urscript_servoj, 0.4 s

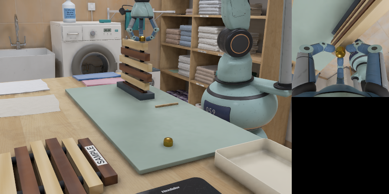R joints 31 -2 110 4 65 148, 327 -186 252, 0 0 -100, -100 1 0, 32, tips 0 -24 132, 21 12 133, -21 12 133. Torso joints 280. Base. Camera 1039 795 363, -58 -77 -28, -80 60 1
servoj([0.5344, -0.0311, 1.9252, 0.0749, 1.1386, 2.5912])
rq_move(198)
set_thumb([0.000, -0.024, 0.132])
set_index([0.021, 0.012, 0.133])
set_middle([-0.021, 0.012, 0.133])
set_torso([0.280])
set_base([0.000, 0.000, 0.0000])

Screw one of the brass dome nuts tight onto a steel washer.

servoj([0.5319, -0.0288, 1.9223, 0.0696, 1.1376, 1.6970])
